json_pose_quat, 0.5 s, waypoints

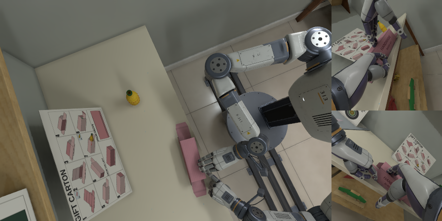R 535 47 64, 28 2 -96, 96 5 28, 96, tips 15 -12 123, 21 101 126, 4 106 125, -13 107 121, -28 104 102. L 559 130 -7, 16 -30 -94, -43 83 -34, 0, tips 33 -78 95, 29 -109 122, 5 -40 64, -10 -37 59, -22 -37 55. Camera 692 -109 989, -6 -15 -99, -92 40 0
{"right": {"position": [0.535, 0.047, 0.064], "rotation": [0.097, 0.681, 0.719, 0.104], "gripper": 0.096, "thumb": [0.015, -0.012, 0.123], "index": [0.021, 0.101, 0.126], "middle": [0.004, 0.106, 0.125], "ring": [-0.013, 0.107, 0.121], "little": [-0.028, 0.104, 0.102]}, "left": {"position": [0.559, 0.130, -0.007], "rotation": [0.043, -0.235, 0.956, -0.168], "gripper": 0.000, "thumb": [0.033, -0.078, 0.095], "index": [0.029, -0.109, 0.122], "middle": [0.005, -0.040, 0.064], "ring": [-0.010, -0.037, 0.059], "little": [-0.022, -0.037, 0.055]}}

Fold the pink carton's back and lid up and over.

{"right": {"position": [0.535, 0.047, 0.062], "rotation": [0.090, 0.680, 0.721, 0.094], "gripper": 0.085, "thumb": [0.015, -0.012, 0.124], "index": [0.021, 0.091, 0.128], "middle": [0.003, 0.106, 0.125], "little": [-0.029, 0.104, 0.102]}, "left": {"position": [0.562, 0.131, -0.009], "rotation": [0.043, -0.240, 0.955, -0.168], "index": [0.025, -0.113, 0.120], "ring": [-0.009, -0.037, 0.059], "little": [-0.021, -0.037, 0.055]}}
